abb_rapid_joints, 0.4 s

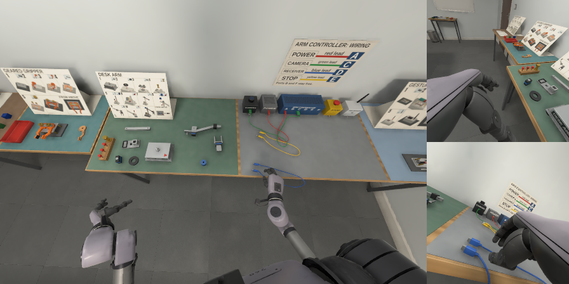R joints -42 13 99 -98 -30 132, 288 -346 865, 52 -17 -84, 69 -50 53, 21, tips 15 29 125, 22 65 126, 5 65 125, -11 40 66, -27 38 60. L joints -28 19 132 -13 -70 103, 368 370 993, 54 -29 -79, -29 -95 15, 96, tips 15 12 123, 26 -105 124, 5 -106 125, -16 -106 122, -40 -102 103. Torso joints 565. Base. Head -18 65. Camera 218 -19 1656, 40 -13 -91, -31 -95 0
T_ROB_R: MoveAbsJ [-42.4,12.6,98.6,-98.0,-29.9,131.7], vmax, fine, tool0;
T_ROB_R: g_MoveTo 20.6;
T_ROB_R: Set_thumb [15.1,29.1,124.7];
T_ROB_R: Set_index [22.0,64.5,125.8];
T_ROB_R: Set_middle [5.0,64.9,125.0];
T_ROB_R: Set_ring [-11.3,40.0,66.5];
T_ROB_R: Set_little [-27.0,37.6,60.0];
T_ROB_L: MoveAbsJ [-28.1,18.9,132.4,-12.9,-69.8,103.4], vmax, fine, tool0;
T_ROB_L: g_MoveTo 96.0;
T_ROB_L: Set_thumb [15.0,12.0,123.1];
T_ROB_L: Set_index [25.9,-105.4,124.4];
T_ROB_L: Set_middle [5.0,-106.2,125.3];
T_ROB_L: Set_ring [-16.1,-106.3,121.7];
T_ROB_L: Set_little [-39.7,-102.0,103.2];
Set_torso [565.1];
Set_base [0.0,0.0,0.0];
Set_head [-18.0,65.0];

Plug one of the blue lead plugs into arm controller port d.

T_ROB_R: MoveAbsJ [-41.3,10.8,98.9,-94.2,-29.1,125.8], vmax, fine, tool0;
T_ROB_R: g_MoveTo 20.7;
T_ROB_R: Set_thumb [15.3,29.0,123.8];
T_ROB_R: Set_index [22.0,64.6,125.9];
T_ROB_R: Set_middle [5.0,65.0,124.9];
T_ROB_R: Set_ring [-11.3,39.7,65.7];
T_ROB_R: Set_little [-27.0,37.6,60.1];
T_ROB_L: MoveAbsJ [-28.1,19.2,132.3,-12.8,-69.9,103.6], vmax, fine, tool0;
T_ROB_L: Set_thumb [15.0,11.9,123.1];
Set_base [-0.2,0.1,0.0];
